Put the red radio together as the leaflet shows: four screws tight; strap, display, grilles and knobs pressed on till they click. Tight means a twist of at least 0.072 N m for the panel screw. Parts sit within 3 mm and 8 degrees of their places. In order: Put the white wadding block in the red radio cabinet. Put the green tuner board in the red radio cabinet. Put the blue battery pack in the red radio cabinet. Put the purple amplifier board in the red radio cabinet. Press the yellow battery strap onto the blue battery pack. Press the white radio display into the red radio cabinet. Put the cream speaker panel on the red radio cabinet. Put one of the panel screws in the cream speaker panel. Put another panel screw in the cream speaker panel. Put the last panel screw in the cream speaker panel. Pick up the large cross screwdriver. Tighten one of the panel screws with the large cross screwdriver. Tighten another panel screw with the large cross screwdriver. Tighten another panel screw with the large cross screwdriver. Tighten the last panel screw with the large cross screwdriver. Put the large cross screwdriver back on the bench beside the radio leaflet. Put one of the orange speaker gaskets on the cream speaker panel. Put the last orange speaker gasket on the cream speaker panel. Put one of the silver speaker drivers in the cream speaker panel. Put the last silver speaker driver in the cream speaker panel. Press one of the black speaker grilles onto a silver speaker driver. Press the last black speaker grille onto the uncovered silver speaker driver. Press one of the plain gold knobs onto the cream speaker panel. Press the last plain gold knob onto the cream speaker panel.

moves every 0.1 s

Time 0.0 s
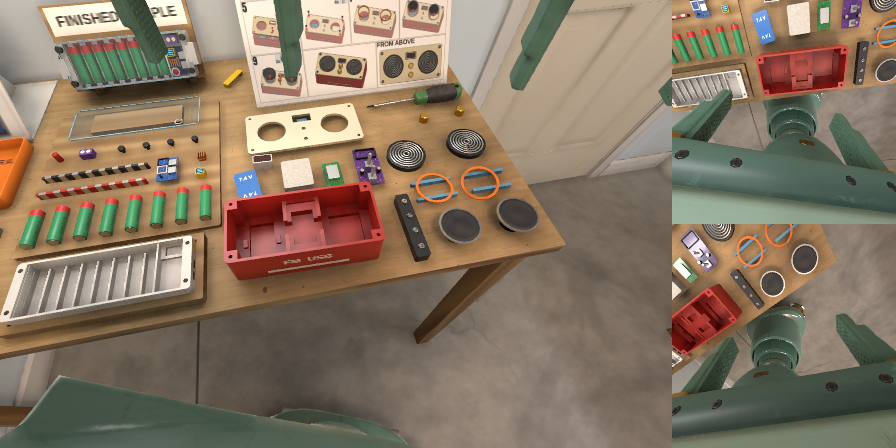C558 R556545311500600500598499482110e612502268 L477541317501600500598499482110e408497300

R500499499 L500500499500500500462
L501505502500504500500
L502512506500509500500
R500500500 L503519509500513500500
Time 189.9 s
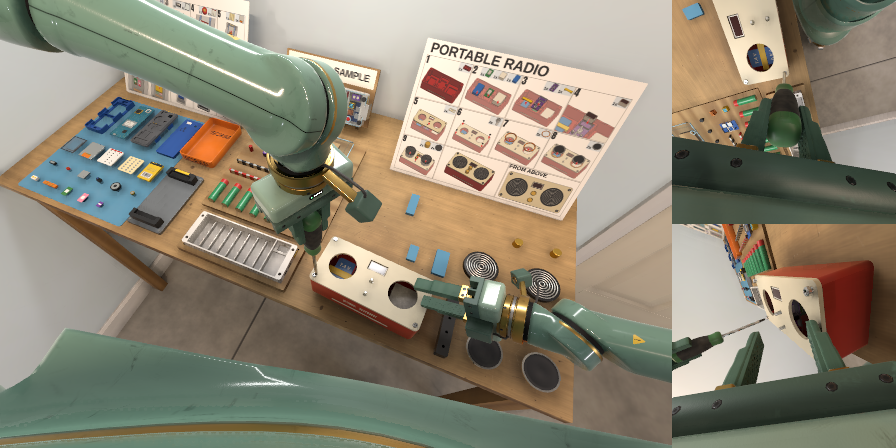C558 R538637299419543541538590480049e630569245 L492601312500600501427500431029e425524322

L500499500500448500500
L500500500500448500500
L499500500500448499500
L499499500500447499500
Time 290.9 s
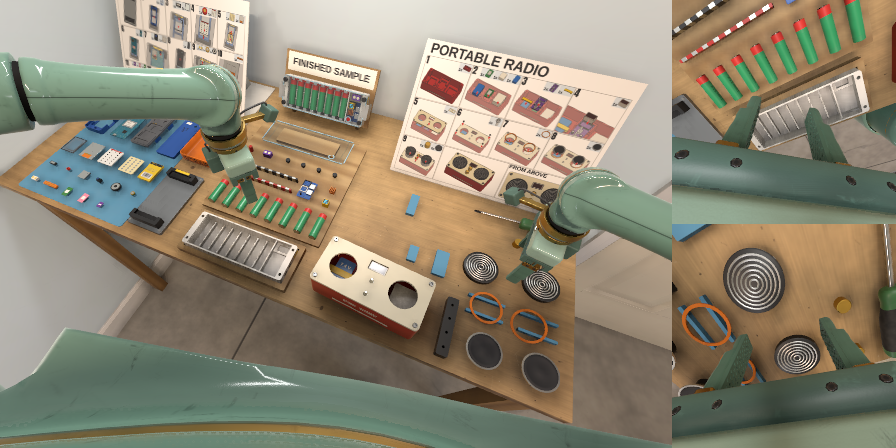C558 R592650316501600499555500584076e624569259 L456628352500600501548501412051e401548312

R464500458499507501500
R465501460499508500500
R472505469499506500500
R480508478499504501500
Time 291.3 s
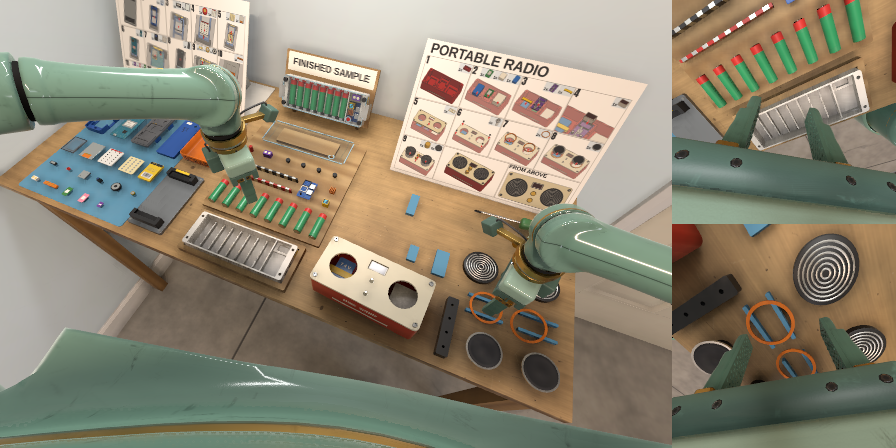C558 R579651301501600498563501578076e625570254 L456628352500600501548501412051e401548312

R490506488
hold
R499500499500500500500
hold
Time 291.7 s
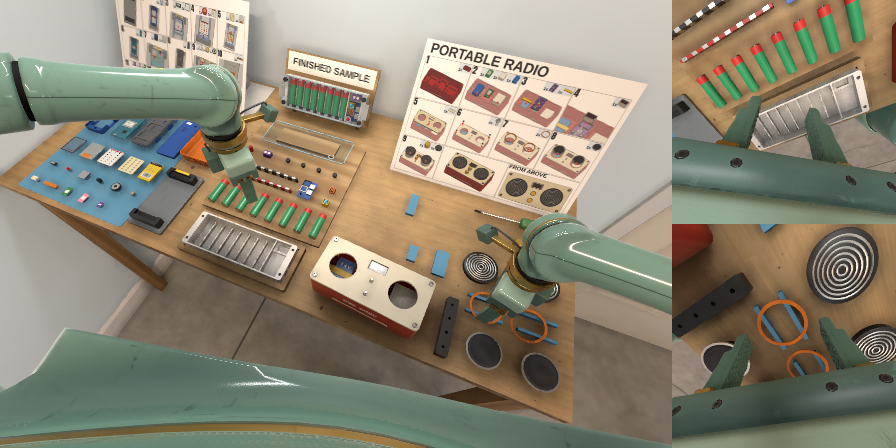C558 R577652299501600498564501577076e625571254 L456628352500600501548501412051e401548312

hold
R500507498501500499500
R500515497502500498500
R500517498
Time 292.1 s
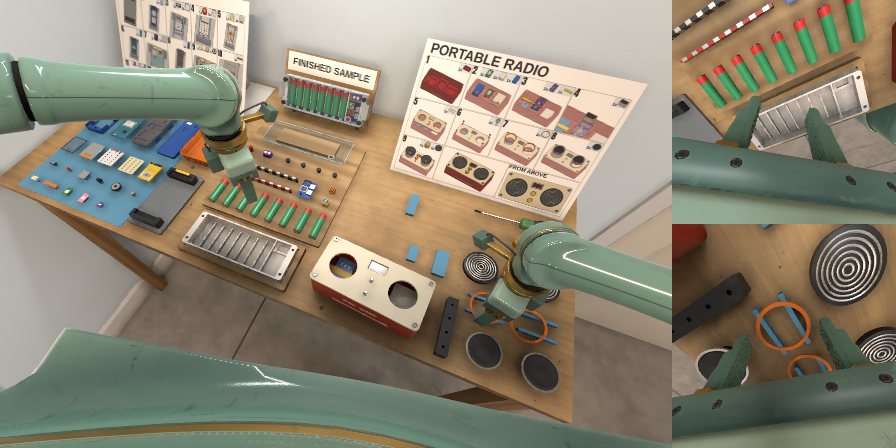C558 R577657299502600499563499577076e624573253 L456628352500600501548501412051e401548312

R500515499
R499508500
hold
R500500499
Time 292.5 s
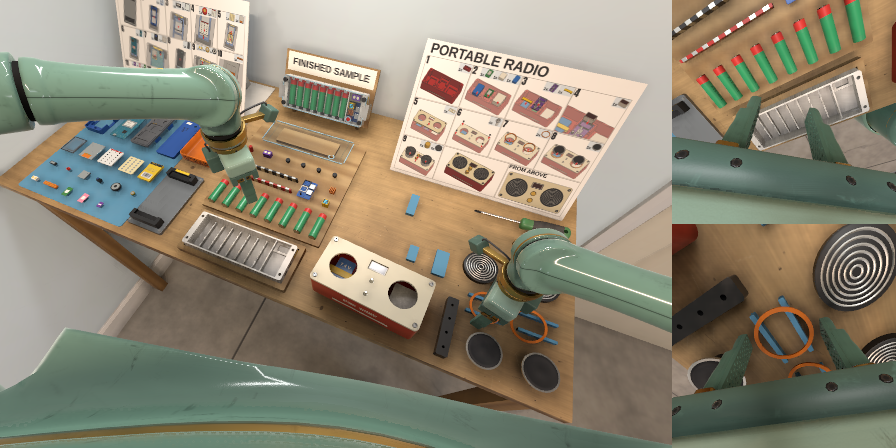C558 R577660299502600500563499577076e623575253 L456628352500600501548501412051e401548312

hold
hold
hold
R500499500500500500483
hold
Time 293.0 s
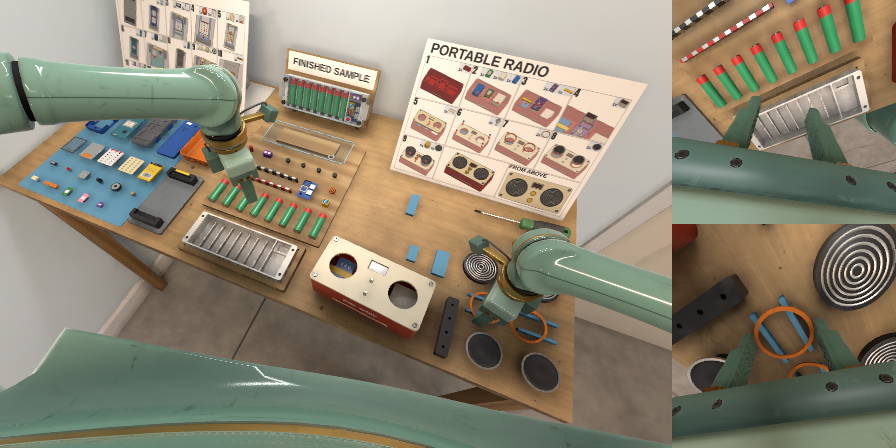C558 R577660299502600500563499577063e623575253 L456628352500600501548501412051e401548312

hold
hold
R500498499
R500494499
R500483500
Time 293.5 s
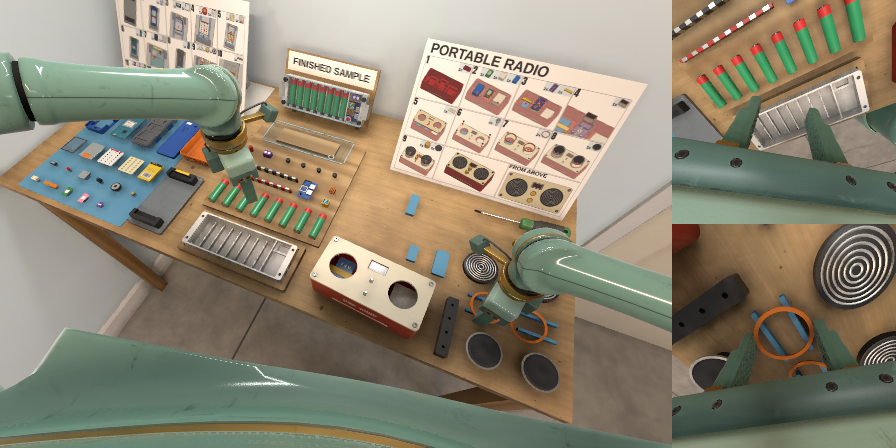C558 R577658298502600500563499577063e623575253 L456628352500600501548501412051e401548312

R500468500
R496459500e509480504
R489457501e505481510
R477466505
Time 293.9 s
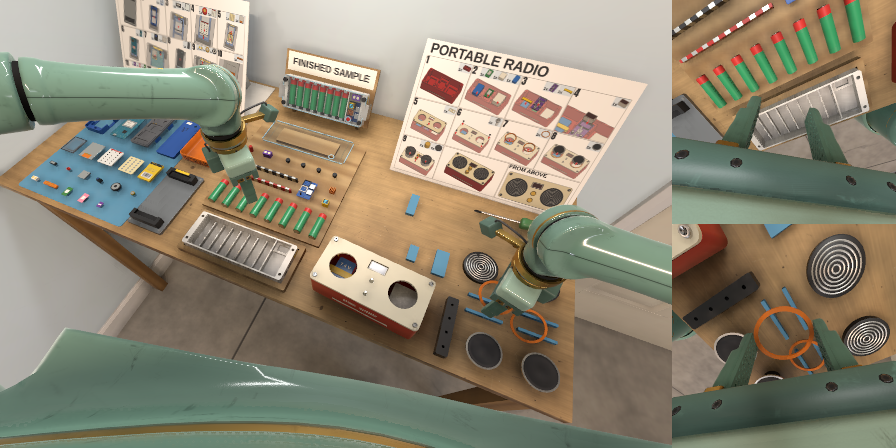C558 R575642299502600500564498577063e626567255 L456628352500600501548501412051e401548312

R463482508
R454494510499501500500
R450498511
R451499511500501501500
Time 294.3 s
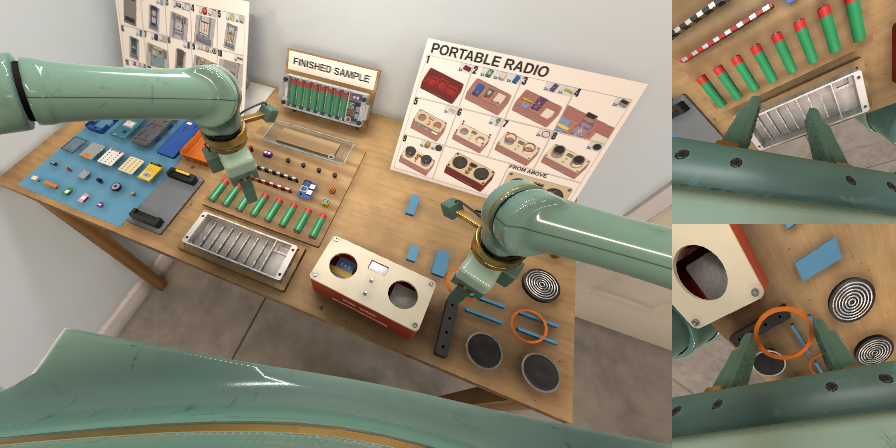C558 R556638303503600499564499577063e617570268 L456628352500600501548501412051e401548312

R451499511
R451499510501501501500
R450499510500502500500
R451499511
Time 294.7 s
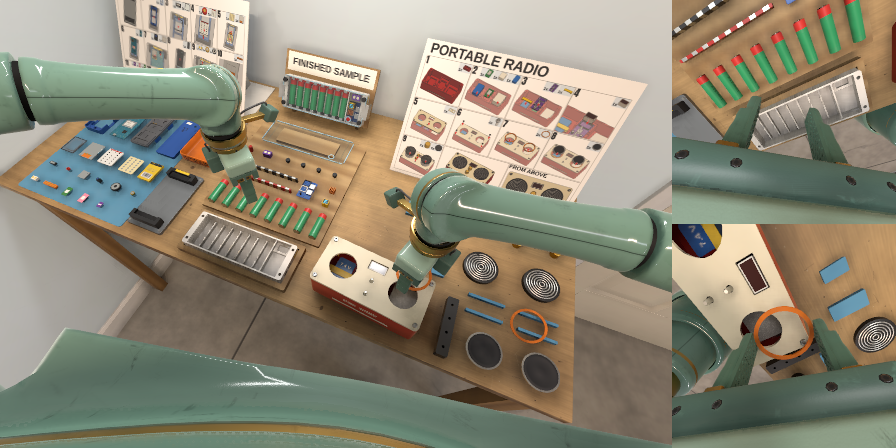C558 R535638309503600499566499575063e600573282 L456628352500600501548501412051e401548312

R452499511
R452499510501501501500
R452499510
R460503509
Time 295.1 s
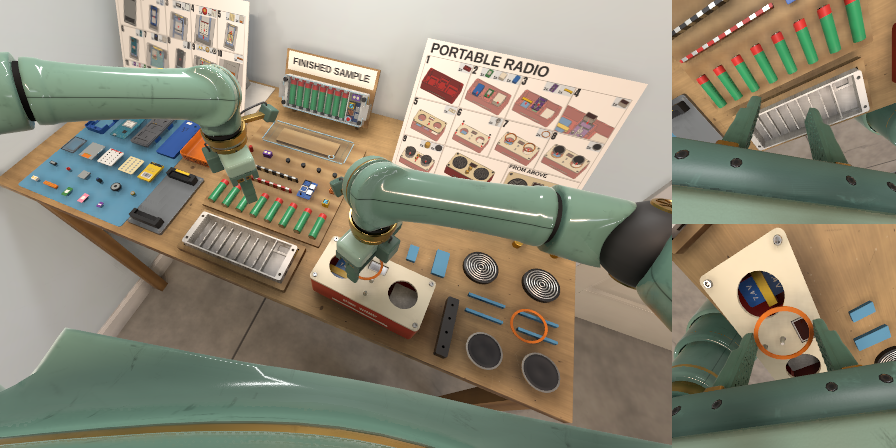C558 R514638314503600499567499574063e580574291 L456628352500600501548501412051e401548312

R474511506500501501500
R487513502
R496507500e495508496
hold
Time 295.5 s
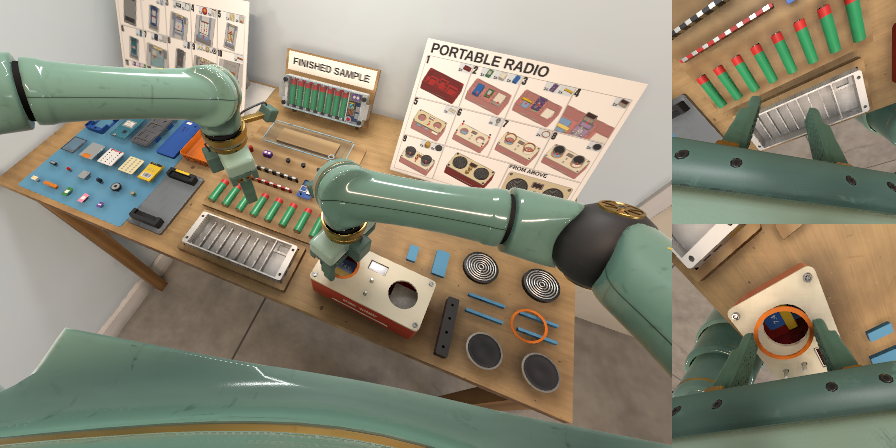C558 R506642315502600499568499574063e572577291 L456628352500600501548501412051e401548312

hold
hold
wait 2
R501500499
hold
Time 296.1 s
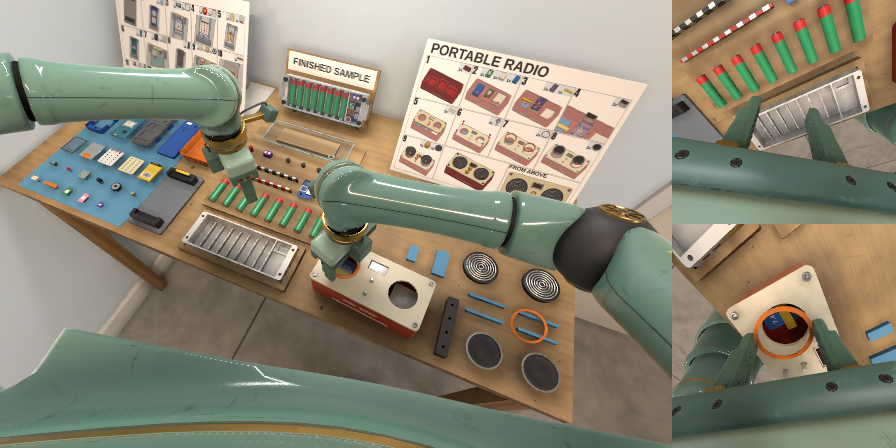C558 R506642315502600500568499574063e572578291 L456628352500600501548501412051e401548312

hold
hold
R500503501501500500500
R500507503
R500508502
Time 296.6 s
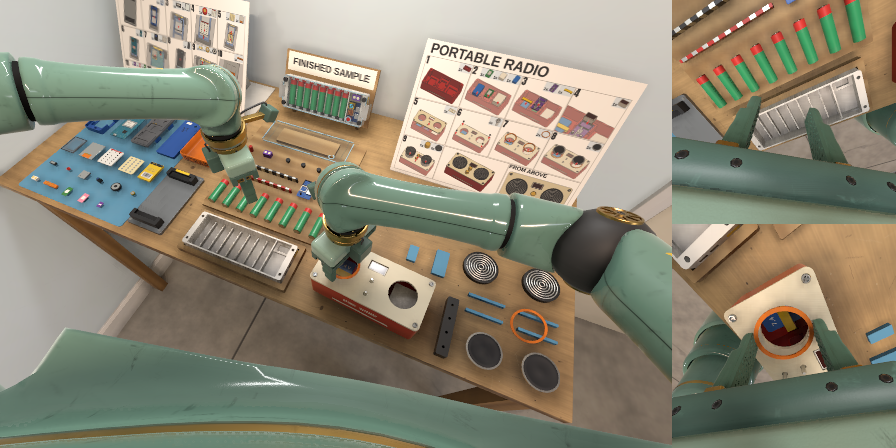C558 R506644316502600500567499574063e572578290 L456628352500600501548501412051e401548312

R500506500
R500503499
hold
R500500500
hold
R500500500500501500514
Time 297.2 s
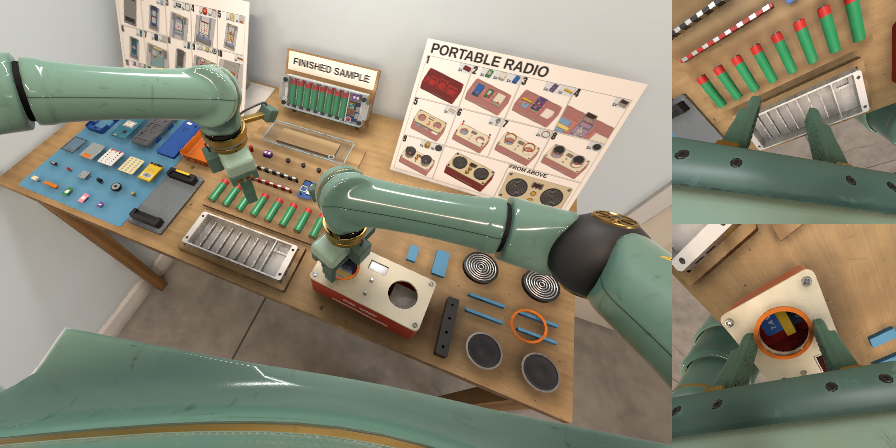C558 R506645316502600500567499574063e572579290 L456628352500600501548501412051e401548312

R500500500501501500504
hold
hold
R500499499
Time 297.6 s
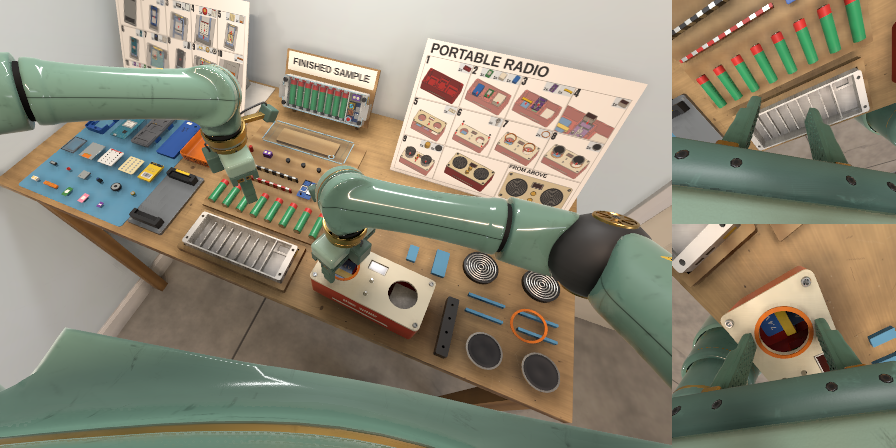C558 R506645316502600501568498573067e572579290 L456628352500600501548501412051e401548312

R500492499
R500486500
R500490500
R500496500
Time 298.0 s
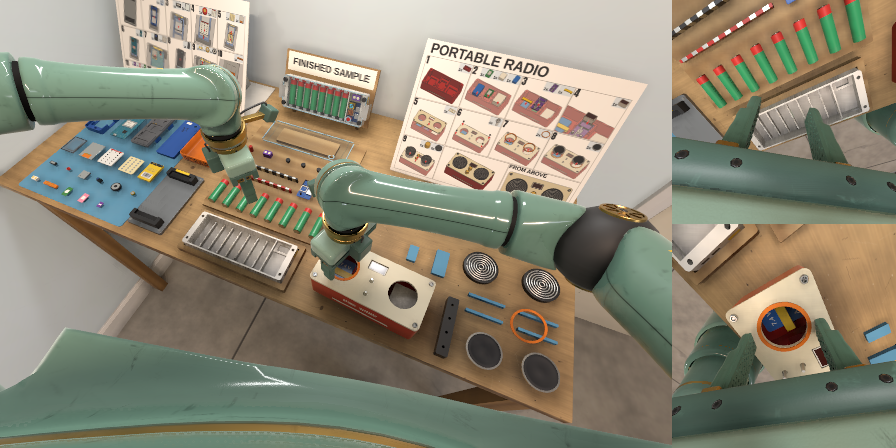C558 R506642316502600501568498573067e572577291 L456628352500600501548501412051e401548312

hold
hold
R510492497500499500509
R522486493
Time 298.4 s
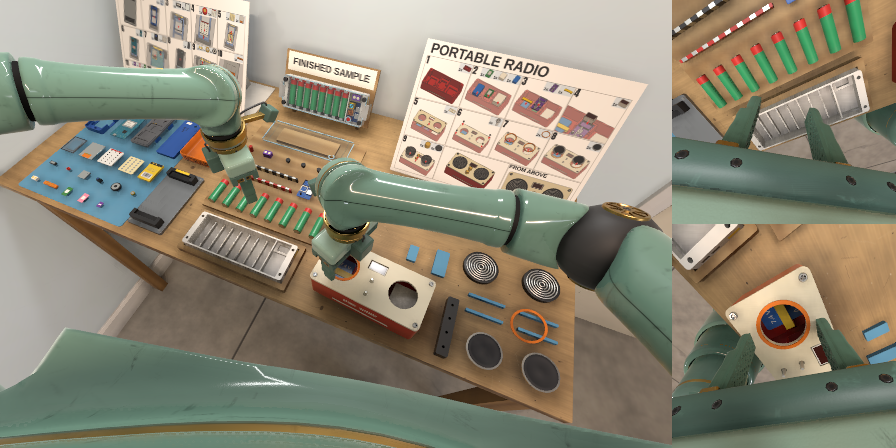C558 R508640316502600501568498574076e575576291 L456628352500600501548501412051e402548312

R536490489
R547496487
R552499486499499499500
R552500485
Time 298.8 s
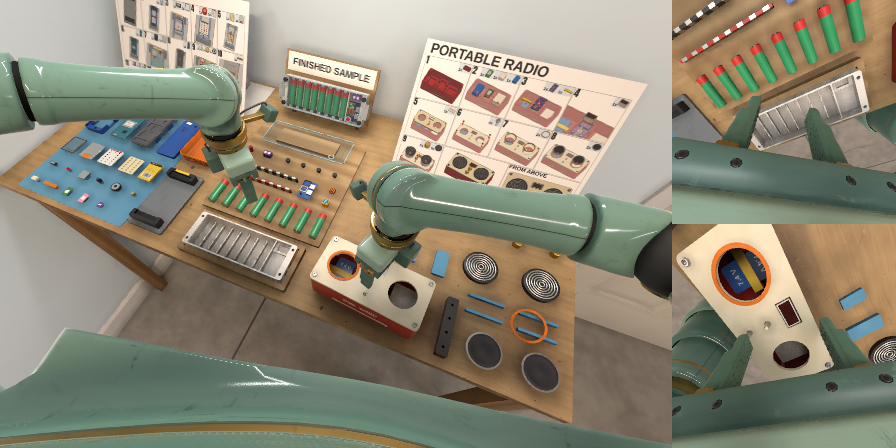C558 R526637310502600501567498574076e593574286 L456628352500600501548501412051e401548312

R552501485500499499500
R552501485500499500500
R553500485500499500500
R552500485500499499500e539493463
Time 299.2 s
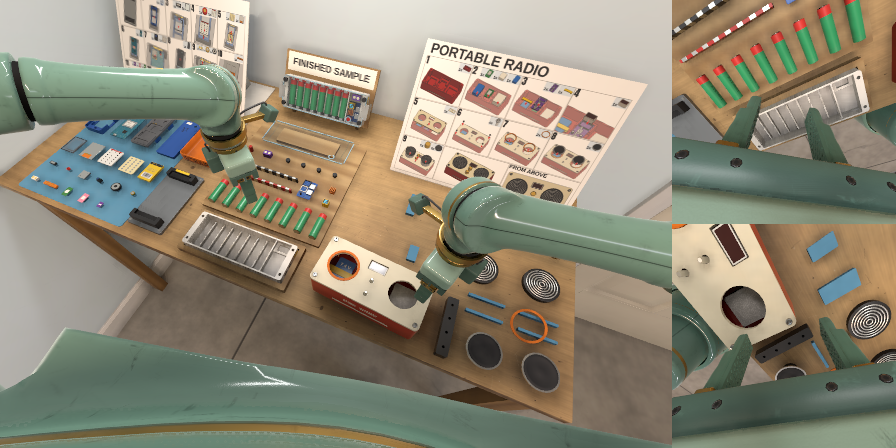C558 R549637304501600501566498575076e612571273 L456628352500600501548501412051e401548312

R551500485500499499500
R552500485
R552500485500499499500
R551501485
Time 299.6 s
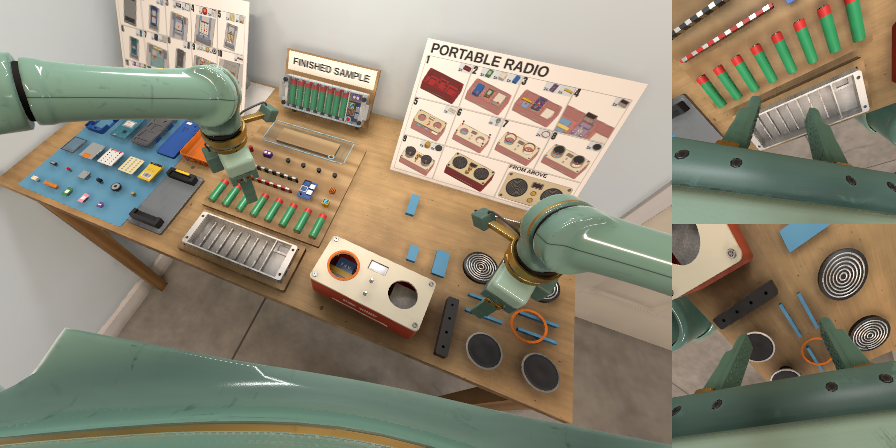C558 R571637297502600501565498576076e627565255 L456628352500600501548501412051e401548312

R551501486500499500500
R549504486500498500500
R539516489
R527529493
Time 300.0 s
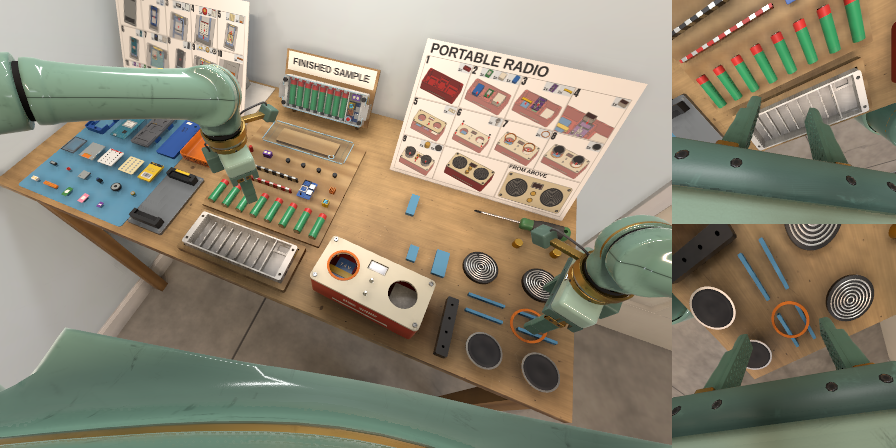C558 R592641291501600501563498577076e634559240 L456628352500600501548501412051e401548312

R513533497
R504529499
R500516499
hold
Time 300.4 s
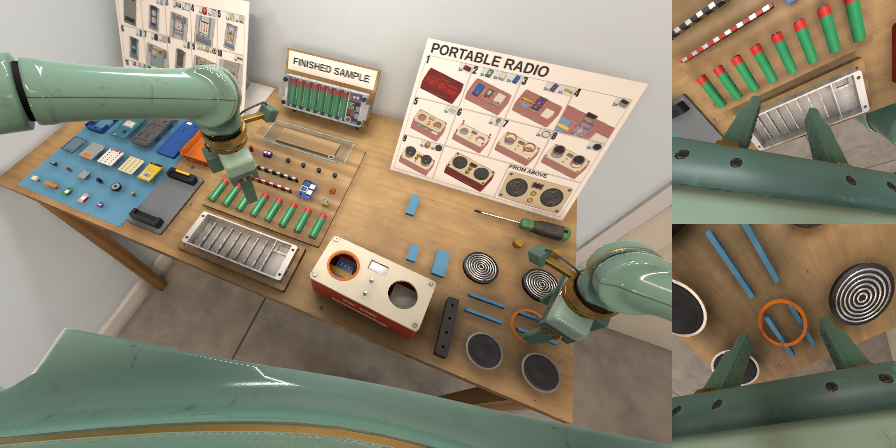C558 R595652290502600501563498577076e633563239 L456628352500600501548501412051e401548312

hold
R499500500
R499500500500500499500
R499500498501500495500
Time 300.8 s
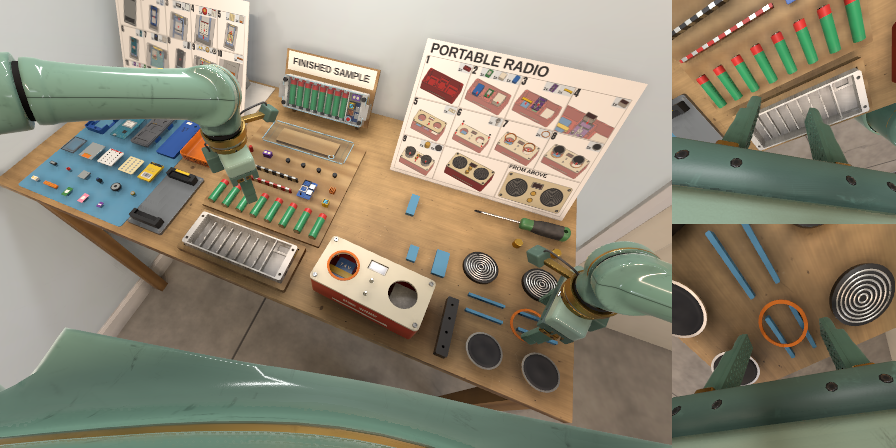C558 R595652290502600501563498577076e633563240 L456628352500600501548501412051e401548312

R498501497503500492500
R498508497503501493500
R500515499501501495500
R502518501
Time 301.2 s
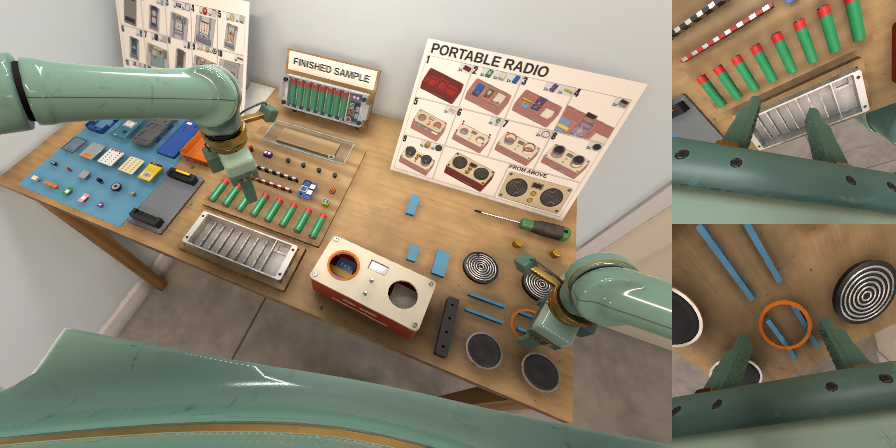C558 R595656289512599504563489577076e631567241 L456628352500600501548501412051e401548312

R502517501
R501510500
hold
R500501499501500500500
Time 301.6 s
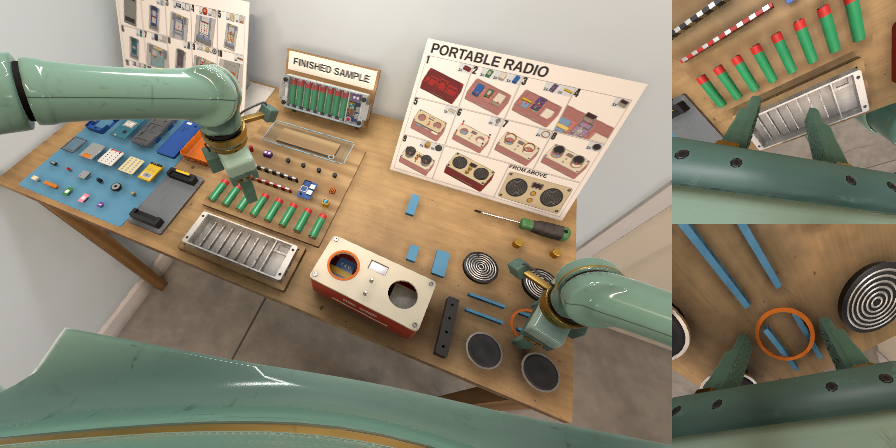C558 R595660290512599504563489577076e630569242 L456628352500600501548501412051e401548312

hold
hold
R501502499
R502502499501500499500
hold
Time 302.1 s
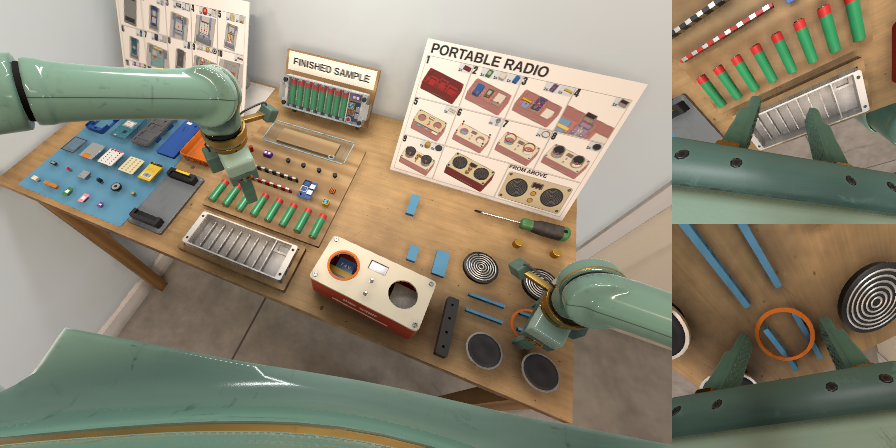C558 R595660290512599505563489577076e631569242 L456628352500600501548501412051e402548312

hold
R502503499500500499484
hold
hold
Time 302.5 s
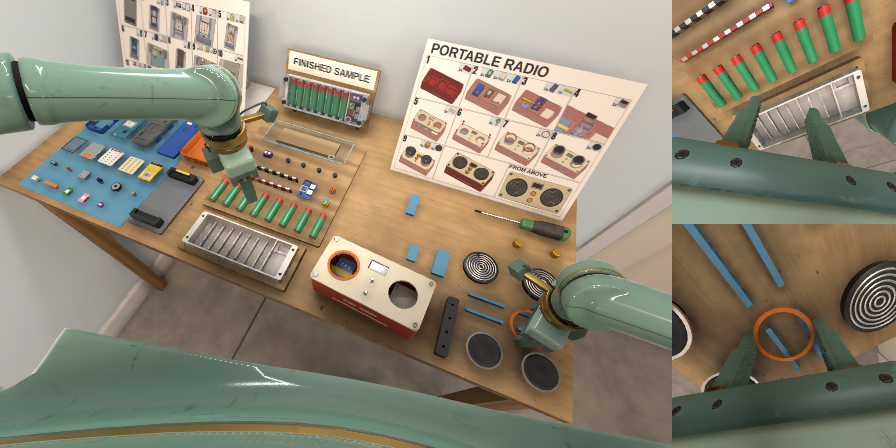C558 R595660289512599504563489577063e631569242 L456628352500600501548501412051e402548312

R503502501
R503501501
R502498501
R502491500
